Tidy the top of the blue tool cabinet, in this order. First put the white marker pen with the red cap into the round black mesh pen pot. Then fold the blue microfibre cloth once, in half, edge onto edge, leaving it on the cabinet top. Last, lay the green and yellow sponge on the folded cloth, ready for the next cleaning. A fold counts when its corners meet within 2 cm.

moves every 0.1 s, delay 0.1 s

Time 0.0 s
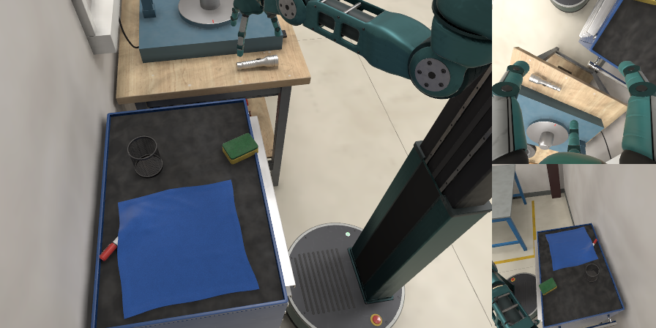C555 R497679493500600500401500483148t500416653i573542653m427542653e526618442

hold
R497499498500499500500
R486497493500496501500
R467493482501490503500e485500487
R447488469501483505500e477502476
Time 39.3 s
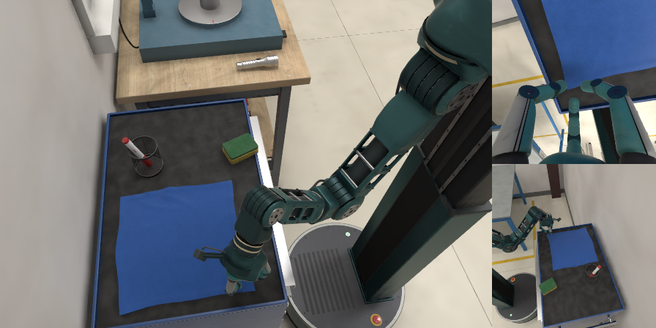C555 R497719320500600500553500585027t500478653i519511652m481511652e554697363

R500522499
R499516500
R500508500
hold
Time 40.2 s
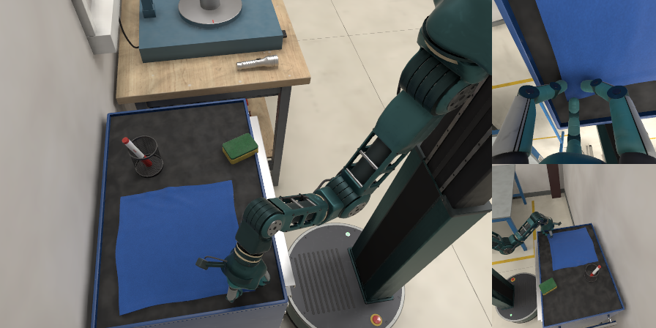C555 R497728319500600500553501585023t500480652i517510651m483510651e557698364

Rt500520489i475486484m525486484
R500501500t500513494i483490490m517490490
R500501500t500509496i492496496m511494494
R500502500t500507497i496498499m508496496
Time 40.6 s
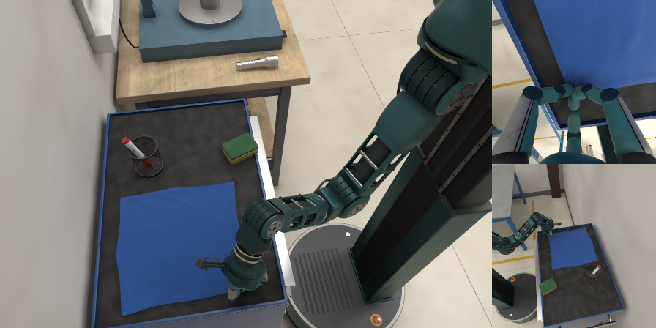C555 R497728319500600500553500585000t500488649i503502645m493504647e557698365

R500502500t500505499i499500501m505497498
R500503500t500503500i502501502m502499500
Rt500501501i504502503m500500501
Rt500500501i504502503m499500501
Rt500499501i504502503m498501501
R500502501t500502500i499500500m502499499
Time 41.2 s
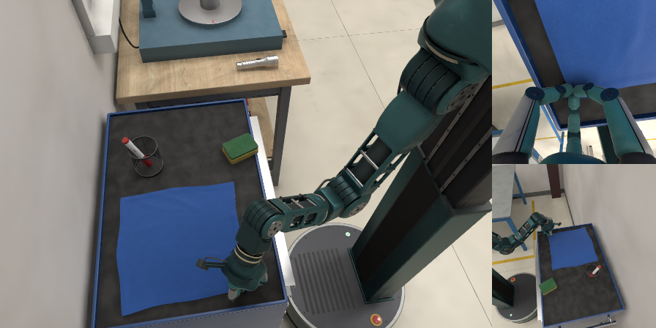C555 R497728319499600499553501585003t500489650i508504649m491505649e557698365

Ri498499499m503498499
Rt500509496i490494494m511494494
Rt500517490i481489485m521488485
Rt500523485i476486479m527484477
Rt500523485m528484477
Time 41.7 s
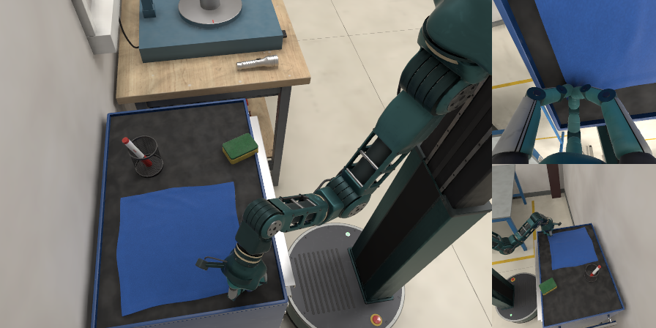C555 R497728319500600499553501585000t500491650i502501646m492504649e557698365

hold
R501503501m528484476
Ri479488481
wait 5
R497498504500500500500
R494494509500500501500
R491488513499500502500
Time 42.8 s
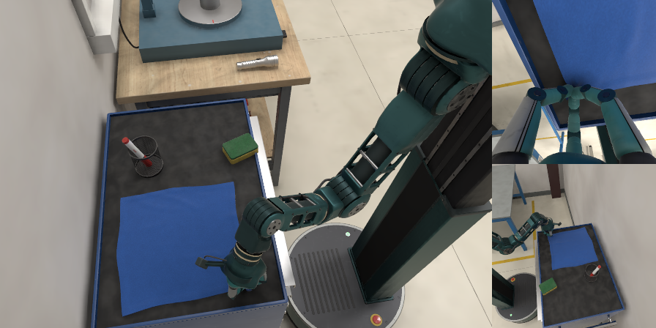C555 R495727321499600499553501585000t500491650i502501646m492504649e557698365

R489483515499500503500
R486478520499500504500
R484476523499500505500
R481475528499500505500i478487481
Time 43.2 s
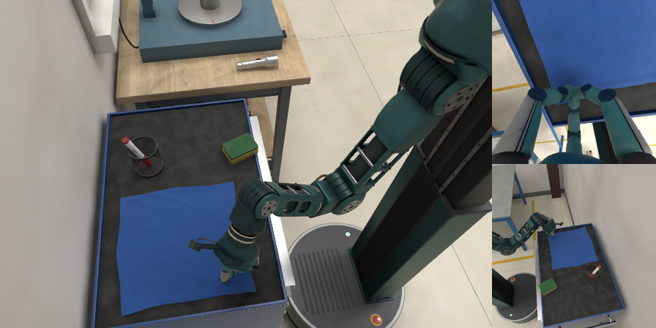C555 R489719329493600497553506585000t500492649i503502646m493504649e554697367

R480474532499500504500t500522485
R505506492500500499500t500498503i505503506m498501503
hold
Rt500500503m500500503
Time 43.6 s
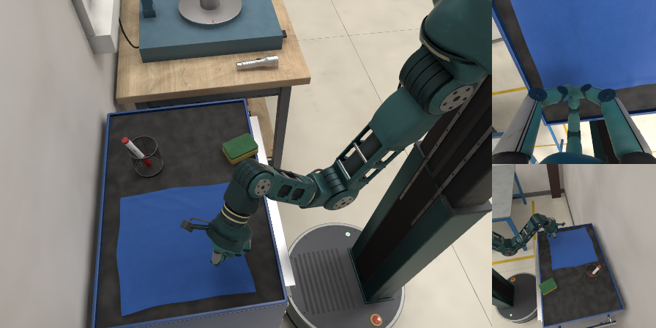C555 R488718330493600497553507585001t500489652i505503650m491505652e553697368

Rt500504500i500500503m503498501
Rt500505500m504498500
R501501499500500499500t500496499i504503500m497502499
R504503494501500498500t500489499i510506499m491505499
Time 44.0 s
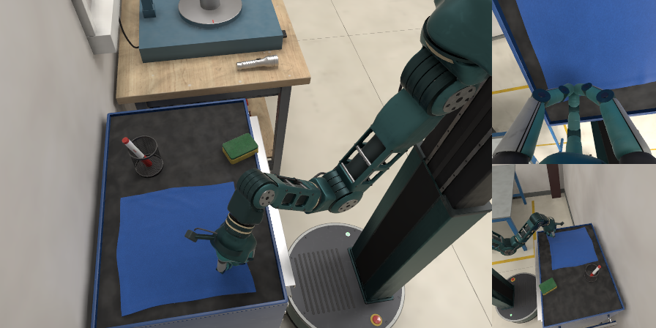C555 R489718329493600497553507585001t500491653i507504653m492505653e553697367

R509504486501500497500t500487499i512507499m489506499
R514506479502500495500
R515509477502500495500
R512515482501500496500
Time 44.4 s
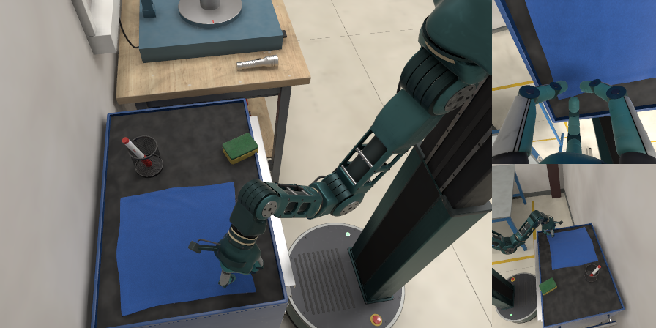C555 R494720322498600500553501585026t500478652i519511652m482511652e554697364

R508520489
R504519496
R501514499
R500507500
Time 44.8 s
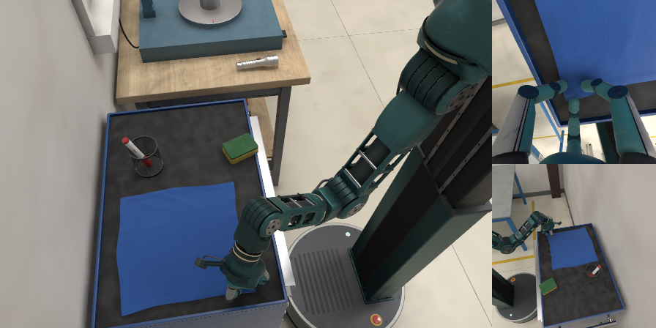C555 R496727319500600500553500585027t500478652i519511652m481511652e557698364

R500503500
Ri500500501m499500501
hold
Rt500503501i498499501m502499501
R500503500t500506498i493496497m507496497
Rt500516493i481489489m519489489
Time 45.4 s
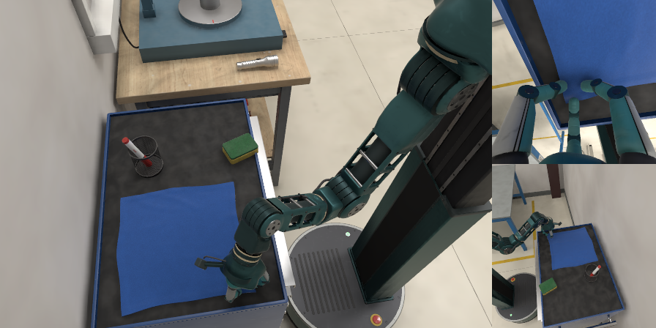C555 R496728319500600499553500585026t500479652i519511652m481511652e557698364

Rt500522488i473485482m526485482
R500502500t500513493i483490490m516491490
R500502500t500508497i492496497m509495496
Rt500506498i498499500m503498499
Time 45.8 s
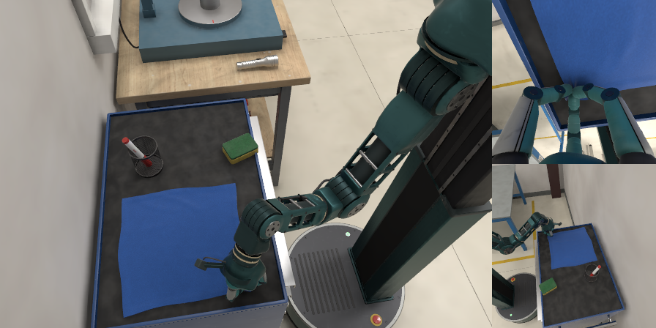C555 R496728319500600500553500585000t500488649i505503645m494503646e557698364

R500503500t500503499i500500501m501500501
Rt500502500i502501502m499501502
Rt500500501i504502503m497502503
R501504501t500502500i500500501m501500500
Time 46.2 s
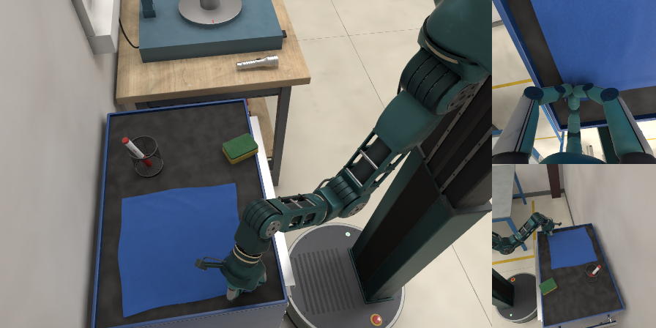C555 R496728319500600499553501585002t500488650i507504648m492504648e557698364

Rt500506497i494496496m507496496
R501504501t500512495i487493492m513492492
Rt500520489i478488483m522487483
Rt500523486i476486480m525486479
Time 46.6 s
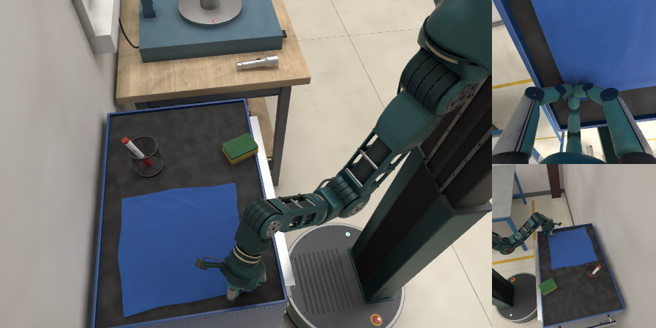C555 R496728319500600499553501585000t500489650i505503647m494503648e557698365

Rt500523485i476486479m524486479
Rt500523485
hold
hold
hold
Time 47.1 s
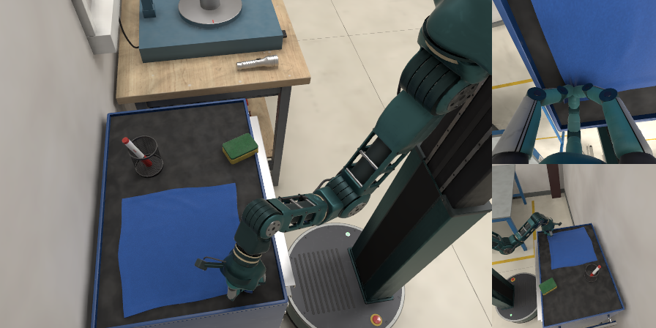C555 R496728319500600499553501585000t500494648i505503648m495503648e557698365

Rt500518488
Rm525485478
hold
hold
R498499505500500500500t500519487i475485478
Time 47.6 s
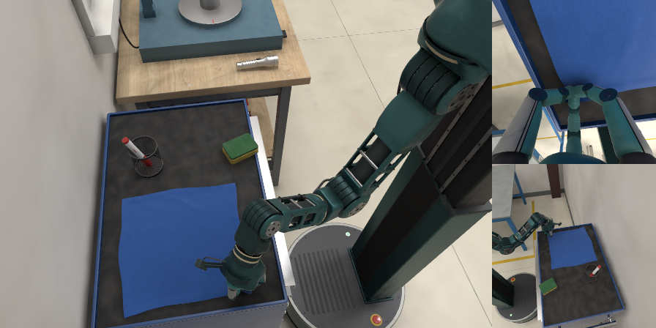C555 R496728319500600499553501585000t500494648i505503648m495503648e557698365

R495494509500500501500
R491489513500500503500
R488484515499500504500
R486479519499500504500
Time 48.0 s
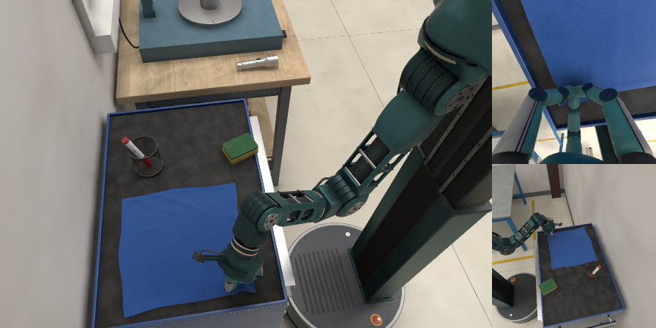C555 R493724324496600498553503585000t500494648i505503648m495503648e556698366

R484476523499500504500
R504506494500500499500t500497505i503502505m497502505
Rt500497505
Rt500499503i501501503m499501503
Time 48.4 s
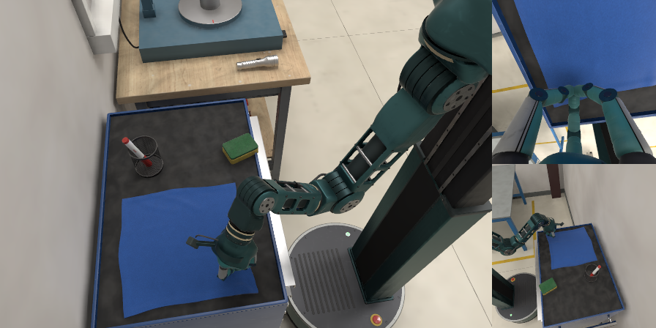C555 R492724325496600498553504585001t500491652i508505652m492505652e556698366

R500499499t500505500i497498501m503498501
Ri496498500m504497500
Rt500496500i503502500m497502500
Rt500489499i508505499m492505499
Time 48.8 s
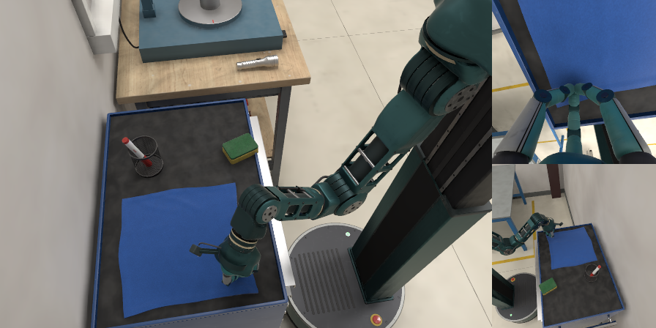C555 R492723324496600498553504585000t500492654i508504654m492504654e555698366

R500500500t500486499i512507499m488507499
hold
Ri506503500
Rm498501500
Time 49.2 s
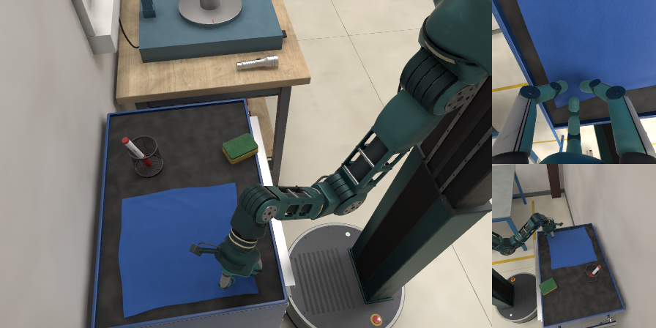C555 R492723325496600498553504585027t500478653i519511652m481511653e555698366

R501499499
R504500494501500499500
R506502490501500497500
R507506488501500497500
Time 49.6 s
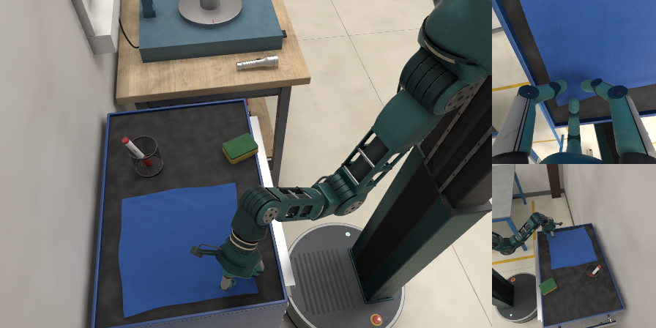C555 R493724323498600499553502585028t500478653i519511652m481511653e555698365

R507509489501500498500
R505511494
R502509499
R501505501
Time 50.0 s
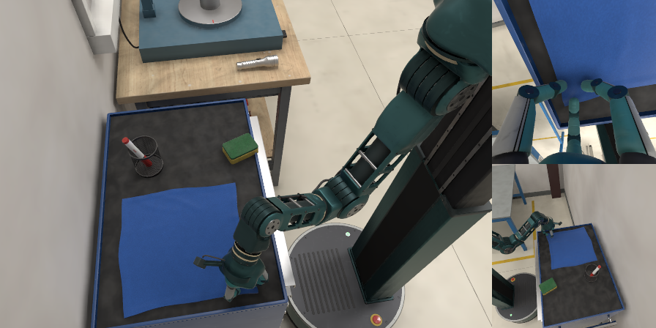C555 R496727320499600500553500585028t500478653i519511652m481511652e557698364

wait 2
Rt500502500
R500503500t500502499i498499499m502499499
R500503501500500499500t500511495i488493494m512493494
R500503501t500518492i478487488m522488488
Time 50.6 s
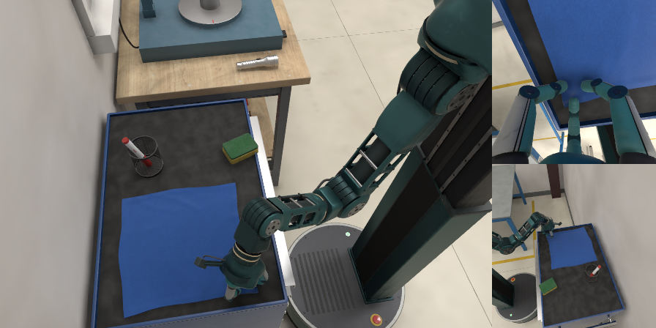C555 R496728320499600500553501585024t500480652i518511652m482510651e557698365

Rt500519490i477486485m523487485
R500502500t500512494i485491491m515491491
R500502500t500509496i489494494m508495496
R500503500t500505498i493496497m504498498
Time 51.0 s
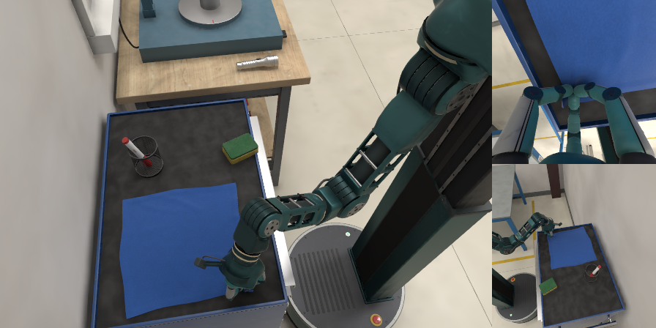C555 R496728320500600500553500585001t500489648i508505647m495503646e557698365

Rt500504499i496498499m502499500
Rt500501500i499499500m499501501
R500504500t500500501i501501501m497502502
Rt500498502i502501502m496503503
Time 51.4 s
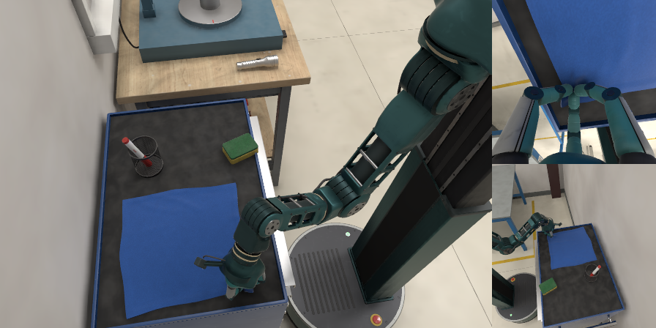C555 R496728320500600499553501585002t500488649i509505648m494503647e557698365

Ri502501502
R500504500t500503499i496498498m503498499
R500504500t500509496i488493493m511494494
Rt500517491i479488485m520488486
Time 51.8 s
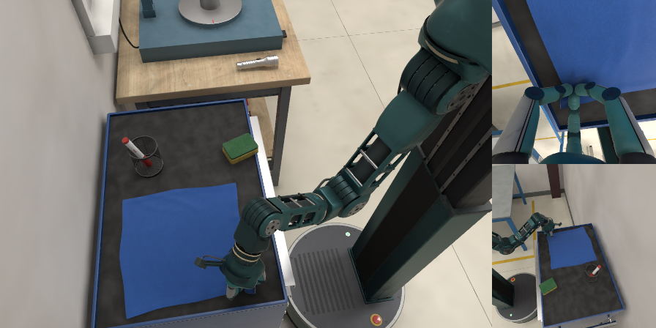C555 R496728320499600499553501585003t500489649i509505649m493504648e557698365

Rt500522486i473485478m524486479
Rt500523486m524486479
Ri473485478
hold
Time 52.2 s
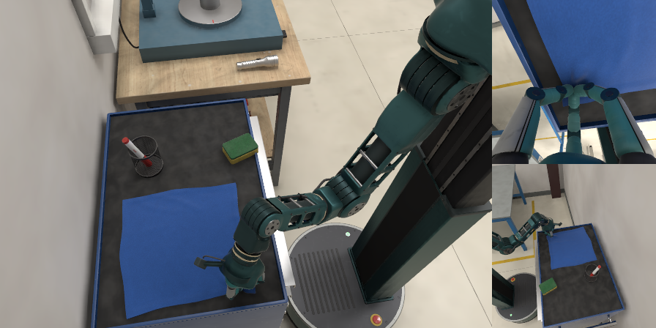C555 R495728320499600499553501585000t500490649i507504649m496502647e557698365

hold
hold
Rt500523485
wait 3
R498500504500500500500
R495495508500500501500
R491489512500500503500
R488484515499500504500i473485477
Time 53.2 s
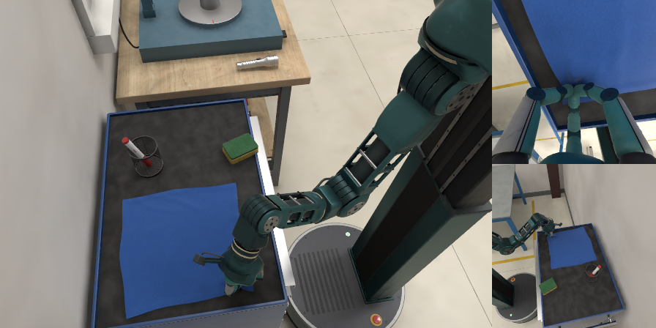C555 R494727322498600499553502585000t500490650i507504649m496502647e557698365

R486479519499500504500
R485477523499500504500
R482474528499499505500
R479474532499500504500
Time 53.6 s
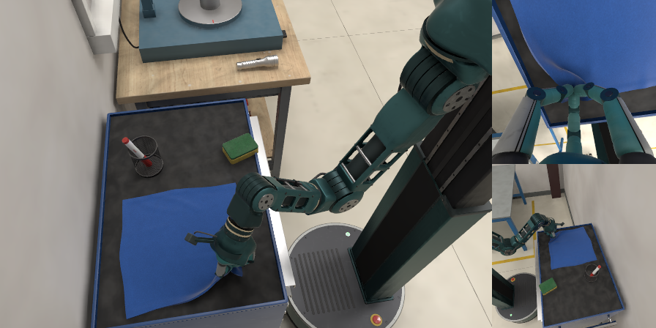C555 R488718330492600497553507585000t500490650i507504649m496502647e554697367

R479476535500500503500
R480478537500500502500
R483482536
R484486533
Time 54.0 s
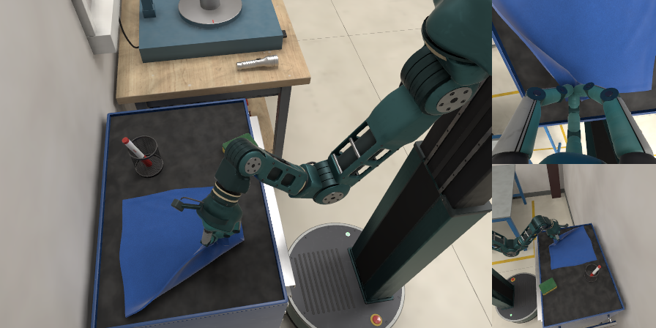C555 R479708345488599496552510585000t500490650i507504649m496502647e546695372

R487490528
R490493523
R494496513
R498498505
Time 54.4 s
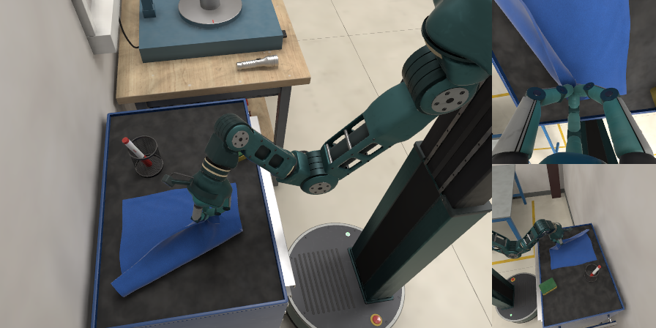C555 R473704356488599496552510585000t500490650i507504649m496502647e539691377

hold
hold
hold
hold
hold
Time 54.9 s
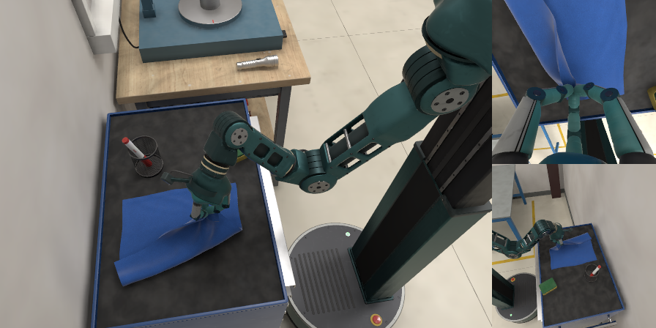C555 R473704356488599496552510585000t500490650i507504649m496502647e539691377

hold
R507503507500500499500
R514506514
R519507521501500498500
R521507525501500496500
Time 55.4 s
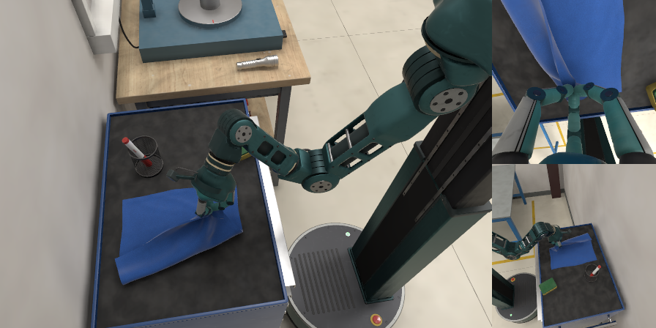C555 R477706360489599496552509585000t500490650i507504649m496502647e541693378

R522511527502500494500
R520517526502500494500
R516523524502500494500
R512526521501500495500
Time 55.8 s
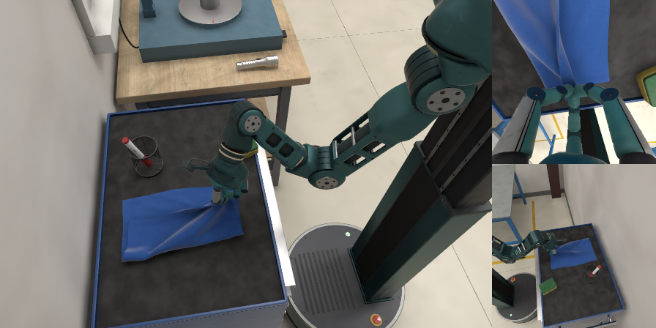C555 R486713372497600499553502585000t500490650i507504649m496502647e548696383

R509526517501500496500m523487480
R506524513
R504519509
R503514507
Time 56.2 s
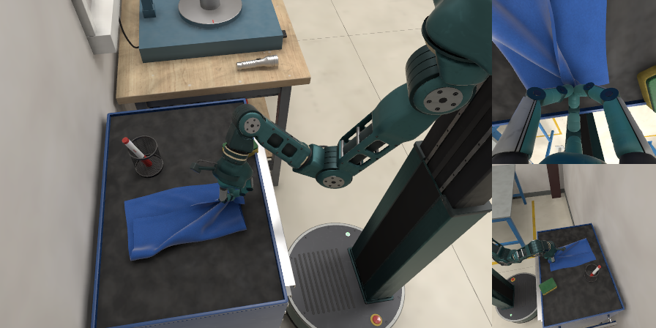C555 R489722378501600500553500585000t500490650i507504649m497502647e554698385

R501507504
hold
hold
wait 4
Ri472484476
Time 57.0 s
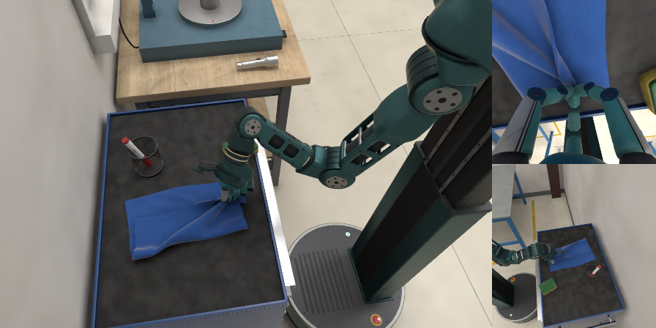C555 R489724379500600500553500585000t500491649i508505649m498501646e555699385

R500501500
hold
R501501503
R501502506
R501502506t500517489i478487482m516491487
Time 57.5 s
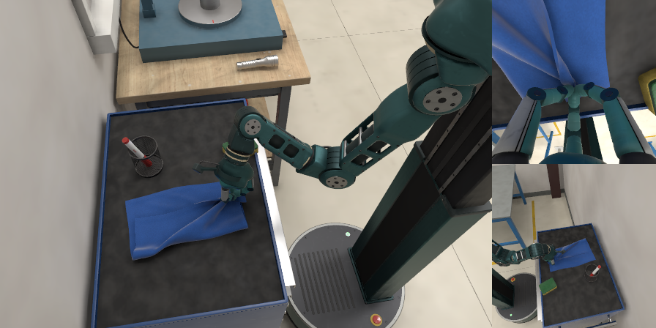C555 R489725381500600500553500585000t500491649i508505649m498501646e555699386

R501500503t500502498i493496495m500500499
Rt500489502i508505502m486508505
Rt500487503i512507503m482510506
Rt500488503i512507503m485509506
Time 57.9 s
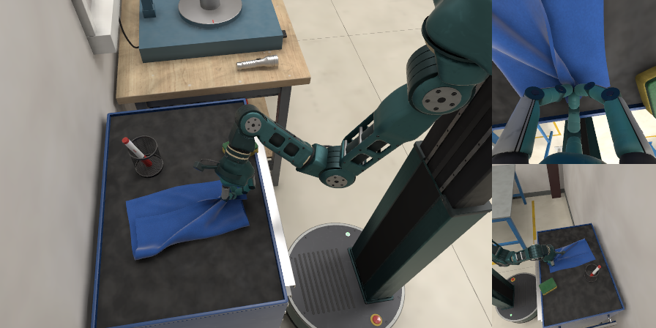C555 R490725381500600500553500585014t500483651i513508651m488507650e555699386

Rt500494502i507504502
Rt500498501i502501501
hold
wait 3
R500498500
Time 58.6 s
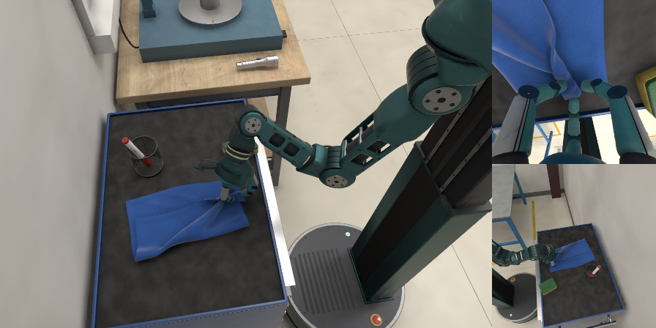C555 R490725381500600500553500585028t500478653i519511653m480511653e555699386

R500492500
R500483500
R492477497499502500500
R483475494499504499500
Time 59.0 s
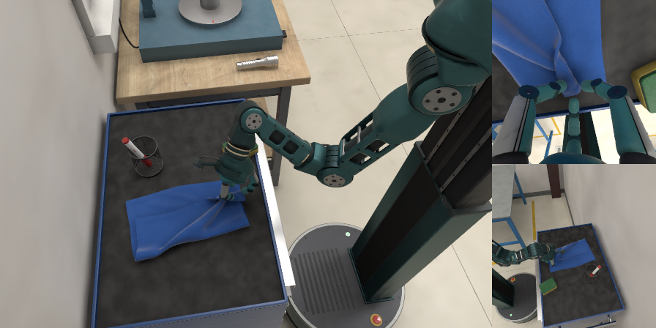C555 R489719381500600500554500584028t500477653i519511653m480511653e552698386

R470482489498507498500
R458492484497510498500
R451499481497511499500
R450501481498512500500
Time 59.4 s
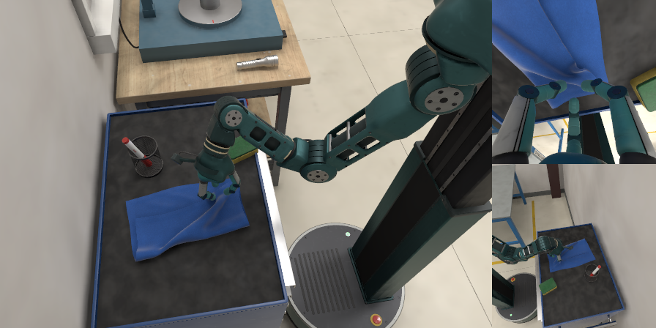C555 R473714374503600496564501577028t500477653i519511653m480511653e538691385

R450501481500511500500
R449501480501511500500
R448502480501510501500
R449503480502509502500
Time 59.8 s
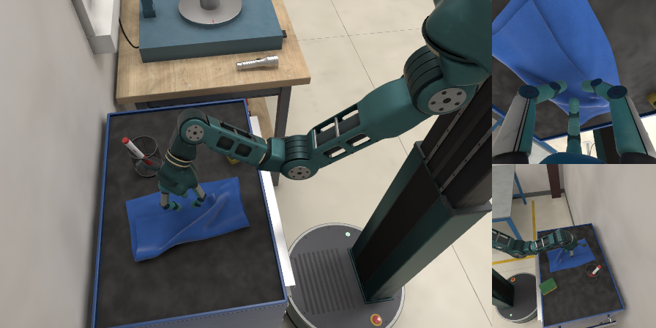C555 R452715366504600496575500566028t500477653i519511653m480511653e524680380

R452503481502508502500
R456503483502507503500
R465503487502505503500
R474502490503503503500
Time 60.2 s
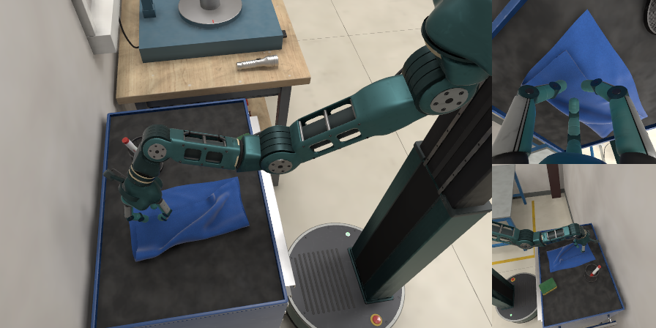C555 R434716358502600499581499558028t500477653i519511653m480511653e512665375

R484501494
hold
hold
hold
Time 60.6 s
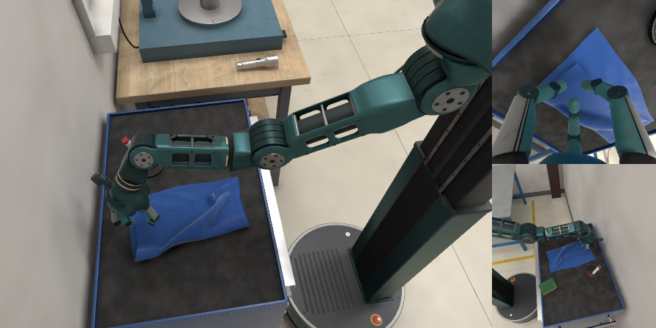C555 R430716356501600500582499557028t500477653i519511653m480511653e509659373

R501510498
R501519496
R501523497
R500521499
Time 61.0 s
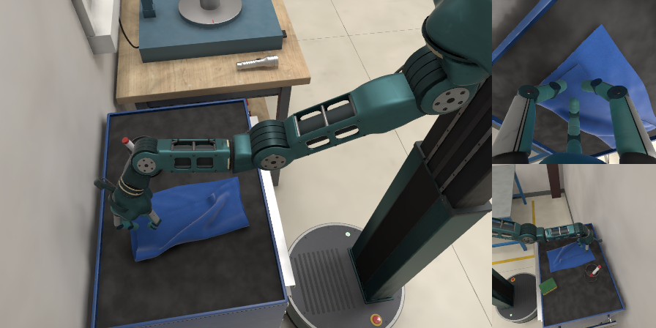C555 R430722355501600500582499557028t500477653i519511653m480511653e510660372

R500517500
R500513500
R500507500
hold
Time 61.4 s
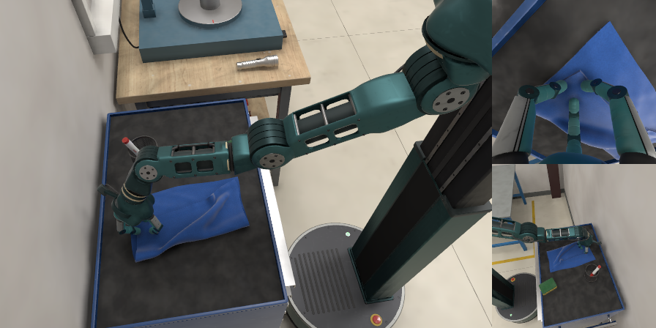C555 R430727355500600500582500557027t500478653i519511652m480511652e509658372

hold
Rt500503500i498499500m502499500
R501504500t500505498i495497498m506497498
R501503500t500513494i484491492m516491492
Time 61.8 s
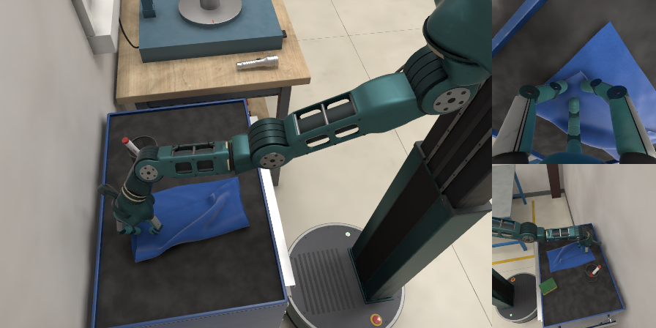C555 R430727355500600500582500557023t500480652i517510652m482510652e509658372

R501502500t500519490i476486485m524486485
Rt500519490i477487484m523486484
Rt500519489i475486481m525486481
Rt500520488i475485480m525485480
hold
